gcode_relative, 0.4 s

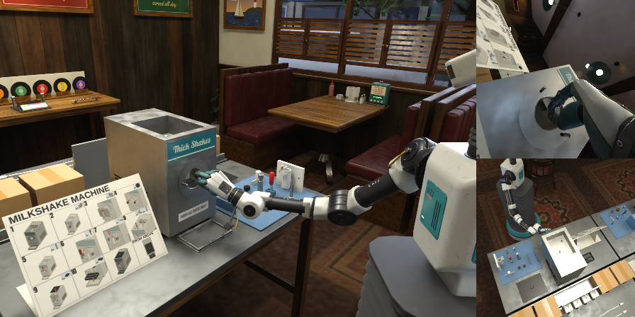R 672 -462 213, 76 -64 -10, 43 39 82, 5, tips 16 36 124, 24 51 125, 6 61 125, -10 43 56, -22 42 51. Base. Camera 490 689 759, 3 -93 -36, -100 -4 3

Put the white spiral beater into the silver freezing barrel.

G91 G1 X6.6 Y-6.2 Z-0.5 A0.0 B0.0 C0.0 S0.0
